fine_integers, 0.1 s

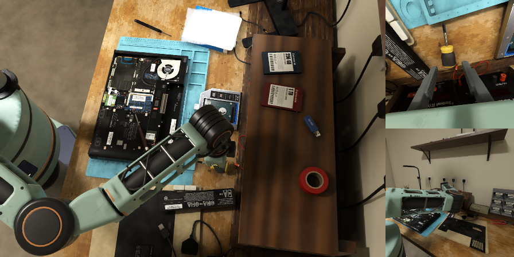R 477 494 55, 10 9 -99, -67 74 0, 47. Camera 674 284 962, -33 21 -92, 61 79 -4
47690,49391,5453,-10813,28119,794,4726

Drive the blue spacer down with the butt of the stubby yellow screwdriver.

47615,49294,4050,-10257,28320,755,4726
